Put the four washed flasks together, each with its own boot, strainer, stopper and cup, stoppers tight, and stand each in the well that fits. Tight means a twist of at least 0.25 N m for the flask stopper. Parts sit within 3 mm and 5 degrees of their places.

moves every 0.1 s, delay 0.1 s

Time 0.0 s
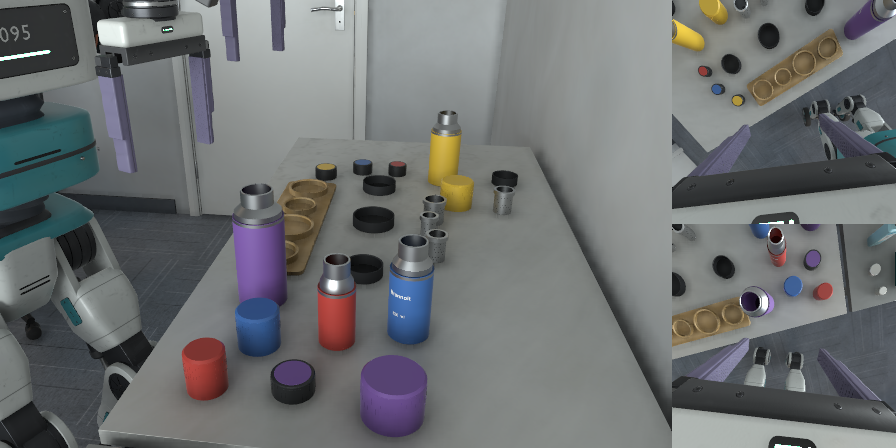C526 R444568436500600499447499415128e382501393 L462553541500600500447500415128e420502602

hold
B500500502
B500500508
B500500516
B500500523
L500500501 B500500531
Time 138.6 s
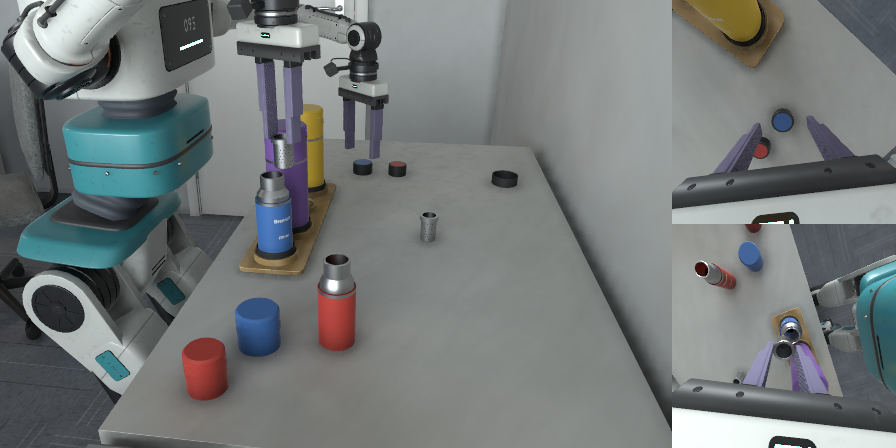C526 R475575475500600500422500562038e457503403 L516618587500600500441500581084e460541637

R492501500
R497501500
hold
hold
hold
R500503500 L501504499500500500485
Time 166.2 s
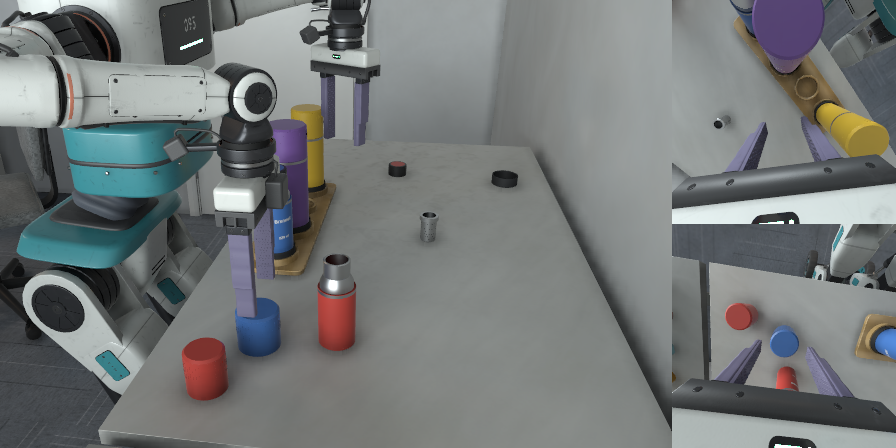C526 R472611416500600501515499599083e413531372 L504590524500600500423500564063e495523599

R499524500
R499524499
R500520499
R500513500500500500500
R500506501
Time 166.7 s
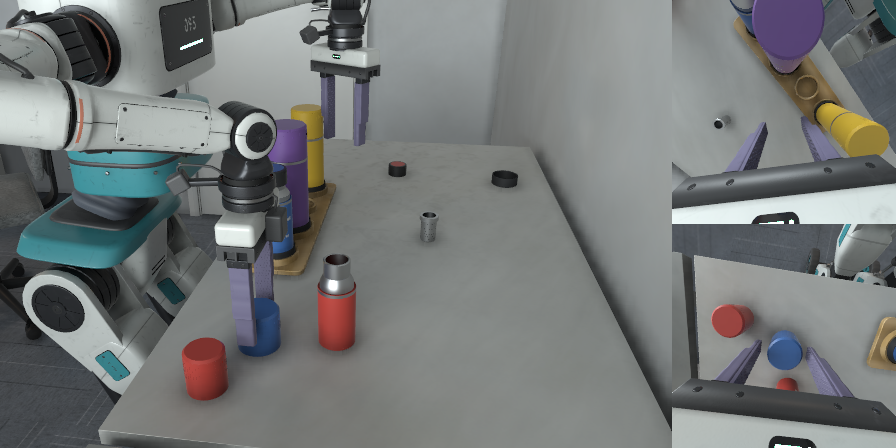C526 R472623416500600501515499599083e415533372 L504590524500600500423500564063e495523599

hold
R500500500
hold
hold
R500500500500500500460
R500500500500500500460
R500500500500500500460
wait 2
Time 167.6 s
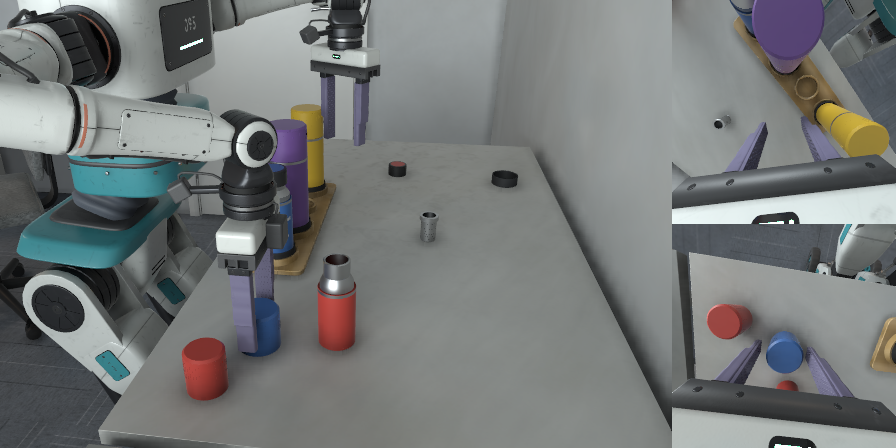C526 R472624416500600501515499599077e415533372 L504590524500600500423500564063e495523599

R500500500500500500460
R500500500500500500490
R500500500500500500490
R500497501500500500490
R500493502500499500500
R500484507500497500500
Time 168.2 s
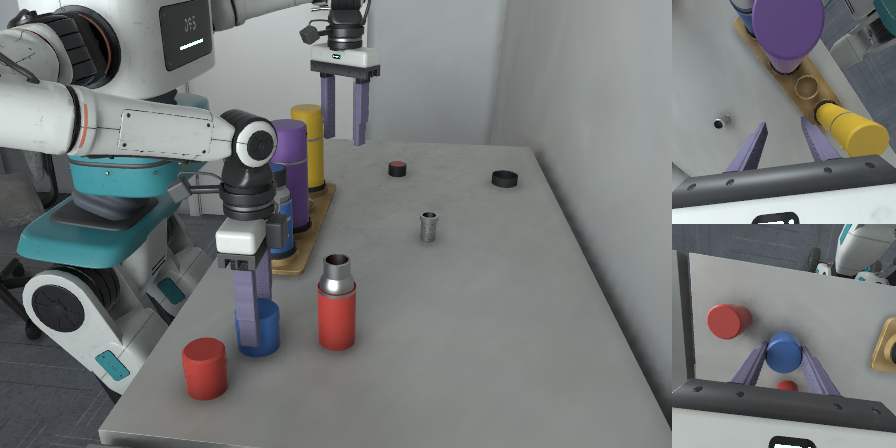C526 R472623416500600501515499599059e415533372 L504590524500600500423500564063e495523599

R500474514500495500500
R501465524500491500500
R501459534500487501500
R500456541500485501500
R500456544500484500500
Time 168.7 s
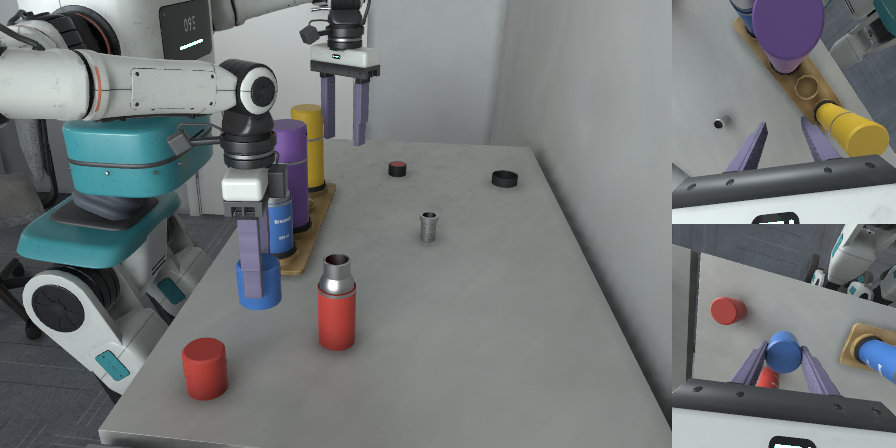C526 R472605429499600501498499600059e424526375 L504590524500600501423500564063e495523599

R500457544500483500500
R500458545501483501500
R500461546501483501500
R500465548501482501500e533469530
R501472548501482500500
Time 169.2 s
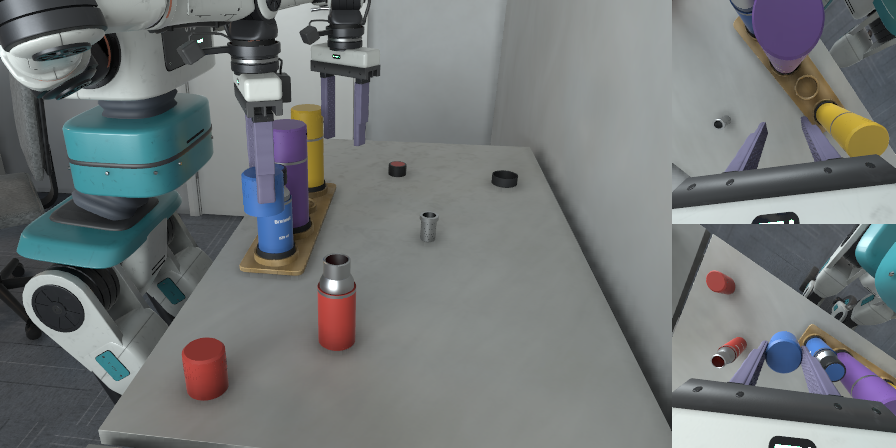C526 R472583453499600500467500594059e443510387 L504590524500600501423500564063e495523598

R501481546501482500500
R500492539501485500500
R500500530501489500500
R501502519501493500500
R502502509501496500500
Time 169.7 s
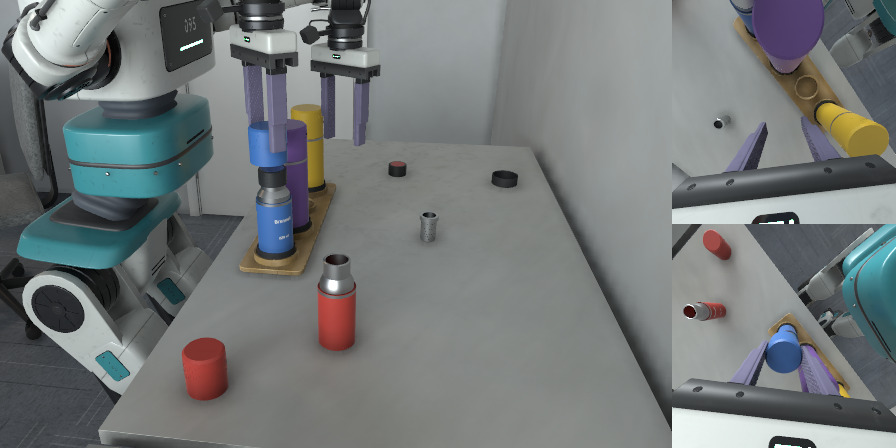C526 R472576474499600500442499582059e456503402 L504590524500600501423500564063e495523598

R501502503
hold
R500500500
hold
hold
R501506499
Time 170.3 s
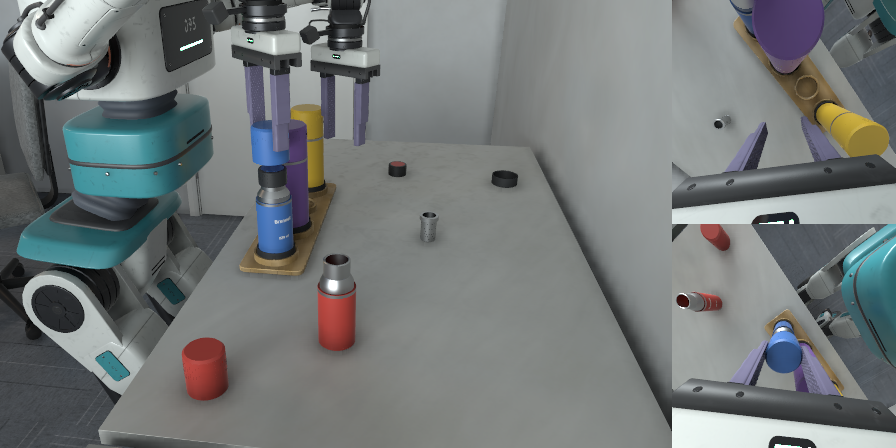C526 R473577475499600501440499580059e456504402 L504590524500600500423500564063e495523599

R501513499
R501520500
R500524501e506507502
R500522500e505506502
R500517499
